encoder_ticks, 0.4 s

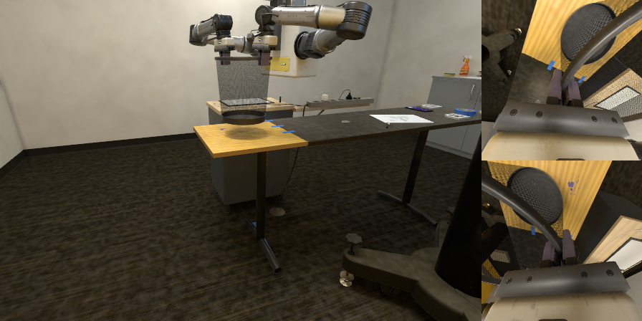R joints 99 19 -84 108 102 -91 82, 424 12 1075, -1 7 -100, 16 -99 -7, 8. L joints 109 63 -93 130 107 -91 74, 381 254 1077, 1 -8 -100, 12 -99 8, 6. Torso joints 290. Base. Camera 1118 1190 1111, -51 -77 -37, -83 55 -1
3179,2260,1089,3281,3209,1011,2978,8,3292,2765,987,3525,3266,1015,2895,6,290,0,0,2048

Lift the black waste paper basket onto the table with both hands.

3170,2269,1084,3294,3198,1017,2987,0,3278,2763,982,3530,3249,1026,2905,0,290,0,0,2048
